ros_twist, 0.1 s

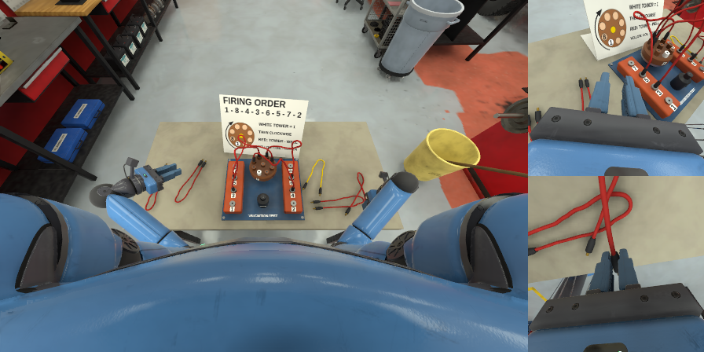R 325 -456 81, -5 3 -100, -3 -100 -2, 14. L 432 349 224, 66 -61 -44, -68 -73 0, 23. Base. Head 0 63. Camera 94 -1 832, 45 0 -89, 0 -100 0

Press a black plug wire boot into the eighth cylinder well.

right_twist: {linear: {x: 0.109, y: 0.068, z: 0.169}, angular: {x: 0.18, y: -0.94, z: 0.31}}
right_gripper: {position: 0.000}
left_twist: {linear: {x: 0.000, y: 0.000, z: 0.000}, angular: {x: 0.00, y: 0.00, z: 0.00}}
left_gripper: {position: 0.023}
cmd_vel: {linear: {x: 0.000, y: 0.000}, angular: {z: 0.00}}
head: {pan: 0.00, tilt: 0.00}
